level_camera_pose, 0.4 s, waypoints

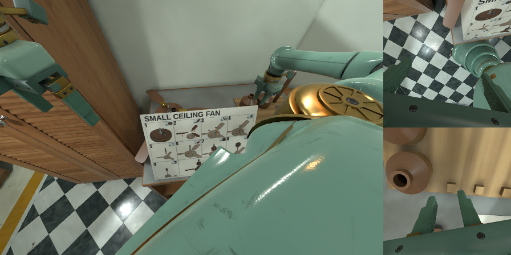R 348 455 499, 0 100 0, 40 0 -92, 34. L -248 187 173, 0 100 0, 96 0 -29, 110. Base. Head -46 54. Camera 1395, 0 81 58, 100 0 0
R587614375500600500540500408034 L438547293500600500596500471110 B500500500 E500500

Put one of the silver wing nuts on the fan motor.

R619613353500600499520499402034
